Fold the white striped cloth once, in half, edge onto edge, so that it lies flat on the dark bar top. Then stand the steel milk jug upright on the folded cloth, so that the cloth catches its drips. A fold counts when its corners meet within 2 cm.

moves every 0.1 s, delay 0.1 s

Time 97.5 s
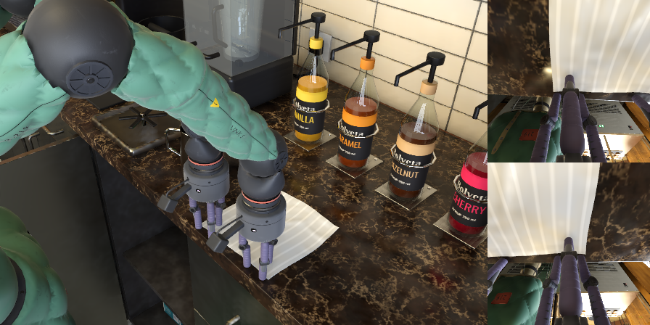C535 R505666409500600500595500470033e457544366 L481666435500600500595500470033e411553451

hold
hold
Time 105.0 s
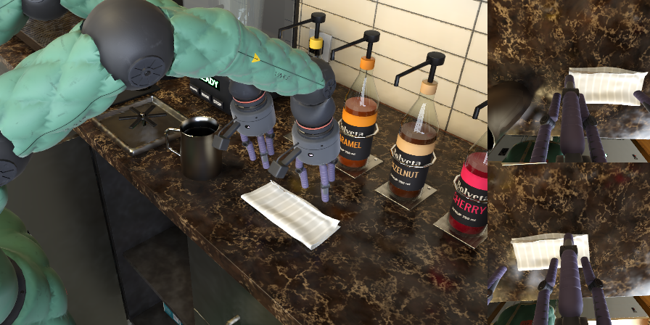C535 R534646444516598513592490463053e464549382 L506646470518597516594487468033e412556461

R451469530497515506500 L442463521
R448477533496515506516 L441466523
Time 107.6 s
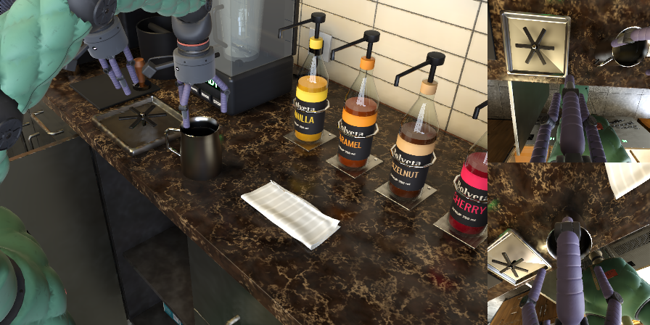C535 R473633488500600500564500423100e445545409 L434621500520596517594486468033e344524470

R500524499500503500500
R500529500
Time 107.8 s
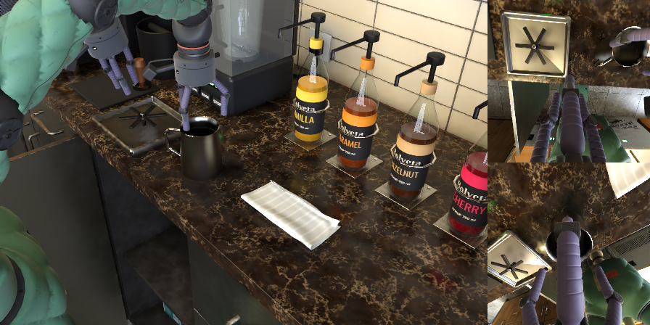C535 R473636488500600500563500422100e445545409 L434621500520596517594486468033e344524470

R500530499
R500528499
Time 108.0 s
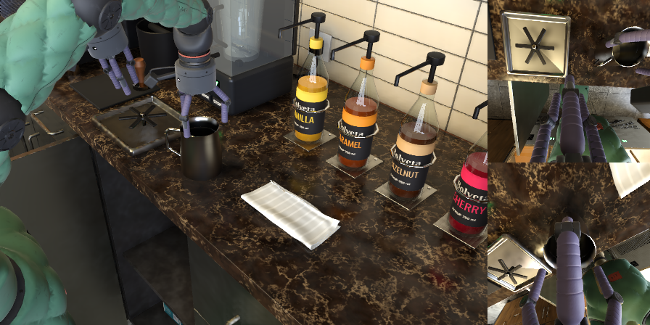C535 R474641488500600500562500422100e446547410 L434621500520596517594486468033e344524470

R500522498
R499516498
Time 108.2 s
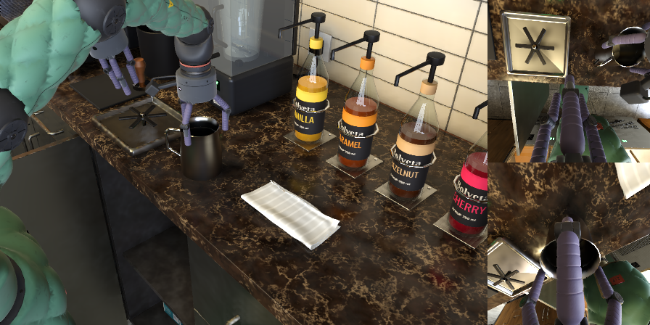C535 R474645488500600500562500422100e447549412 L434621500520596517594486468033e344524470

R499509498
R499504499
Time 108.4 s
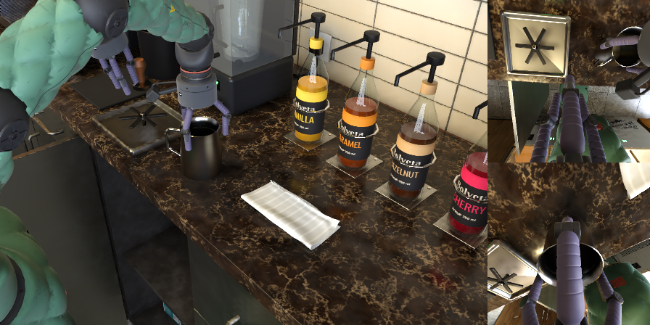C535 R474648488500600500562500422100e447550412 L434621500520596517594486468033e344524470

hold
R499500499500500500461
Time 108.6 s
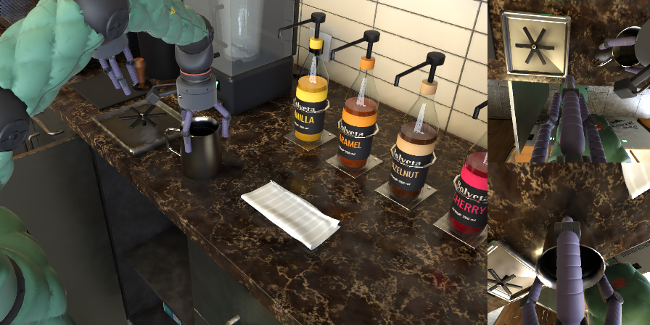C535 R474649488500600500562500422100e447550412 L434621500520596517594486468033e344524470

hold
hold
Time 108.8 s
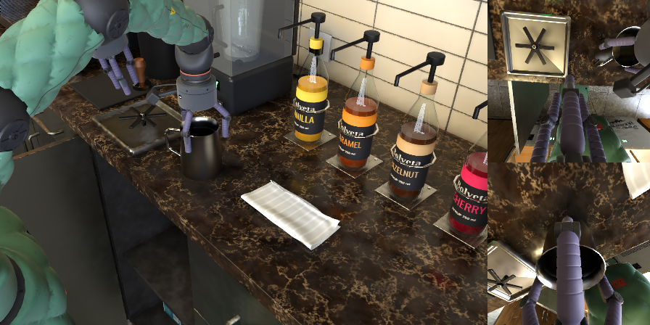C535 R474649488500600500562500422100e447551413 L434621500520596517594486468033e344524470

hold
R500498498
